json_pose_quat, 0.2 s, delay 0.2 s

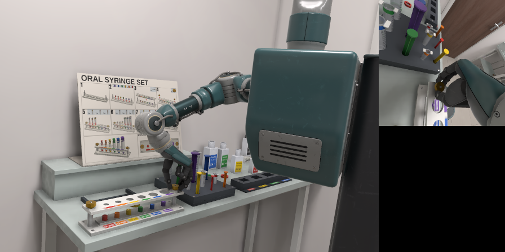R 421 -173 75, 0 1 -100, -64 -77 -1, 17, tips 13 27 124, 24 59 126, 5 59 125, -10 42 56, -22 42 51. Base. Camera -87 645 411, 50 -85 -15, -85 -52 10
{"arm": {"position": [0.421, -0.173, 0.075], "rotation": [0.004, -0.940, 0.342, -0.001], "gripper": 0.017, "thumb": [0.013, 0.027, 0.124], "index": [0.024, 0.059, 0.126], "middle": [0.005, 0.059, 0.125], "ring": [-0.010, 0.042, 0.056], "little": [-0.022, 0.042, 0.051]}, "base": [0.000, 0.000, 0.000]}

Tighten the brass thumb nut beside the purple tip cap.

{"arm": {"position": [0.422, -0.172, 0.074], "rotation": [0.008, -0.880, 0.475, -0.001], "gripper": 0.002, "thumb": [0.018, 0.049, 0.117], "index": [0.021, 0.045, 0.120], "middle": [0.005, 0.049, 0.120], "little": [-0.021, 0.041, 0.051]}}
